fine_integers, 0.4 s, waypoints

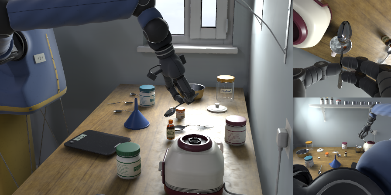R 948 -413 233, 31 26 -91, -62 79 1, 0, tips 0 -13 159, 15 8 160, -15 9 160. Base. Camera 1187 -1564 618, -30 91 -30, 95 31 -2
94785,-41319,23324,-8955,25947,2062,0,0,-1332,15916,1517,784,16000,-1517,864,16007,0,0,0

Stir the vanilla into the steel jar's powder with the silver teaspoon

96141,-40578,23079,-8246,25133,2232,48,0,-738,15520,1517,518,15862,-1517,540,15861,-4,0,-2
